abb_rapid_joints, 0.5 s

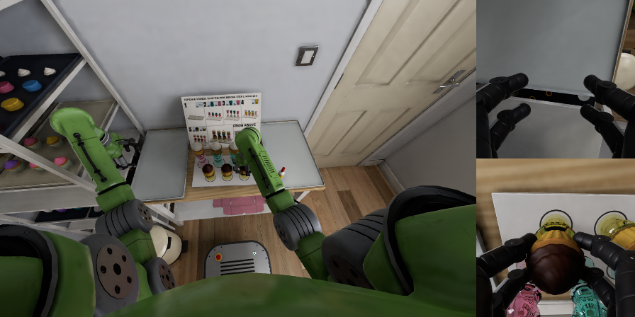R joints -18 -25 83 43 38 -118 -32, 487 -76 98, 10 0 -99, 1 100 0, 35, tips 18 -26 146, 18 25 146, -18 24 146, -18 -25 146. L joints 29 -7 79 50 63 -144 30, 510 407 229, 21 0 -98, -98 0 -21, 57, tips 18 36 147, 18 -36 147, -18 -36 147, -18 36 147. Torso joints 727. Base. Camera 103 -5 781, 54 -5 -84, -9 -100 0
T_ROB_R: MoveAbsJ [-17.8,-24.5,82.8,43.3,38.0,-118.2,-32.2], vmax, fine, tool0;
T_ROB_R: g_MoveTo 35.0;
T_ROB_R: Set_thumb [18.5,-25.7,146.3];
T_ROB_R: Set_index [18.4,25.4,146.4];
T_ROB_R: Set_middle [-18.4,23.9,146.1];
T_ROB_R: Set_ring [-18.4,-24.6,146.3];
T_ROB_L: MoveAbsJ [29.1,-7.0,78.8,49.6,63.2,-143.8,30.3], vmax, fine, tool0;
T_ROB_L: g_MoveTo 56.6;
T_ROB_L: Set_thumb [18.2,36.3,146.9];
T_ROB_L: Set_index [18.4,-36.3,146.7];
T_ROB_L: Set_middle [-18.4,-35.7,146.8];
T_ROB_L: Set_ring [-18.4,36.5,146.9];
Set_torso [727.1];
Set_base [0.0,0.0,0.0];

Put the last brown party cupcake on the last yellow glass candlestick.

T_ROB_R: MoveAbsJ [-17.8,-24.3,81.9,43.3,37.5,-117.3,-32.7], vmax, fine, tool0;
T_ROB_R: g_MoveTo 19.7;
T_ROB_R: Set_thumb [18.4,-20.9,145.2];
T_ROB_R: Set_index [18.4,16.8,144.5];
T_ROB_R: Set_middle [-18.4,16.4,144.3];
T_ROB_R: Set_ring [-18.4,-15.8,144.3];
T_ROB_L: Set_index [18.4,-36.9,146.2];
T_ROB_L: Set_middle [-18.4,-35.9,147.1];
T_ROB_L: Set_ring [-18.4,37.1,146.7];
Set_base [-0.2,0.0,0.0];
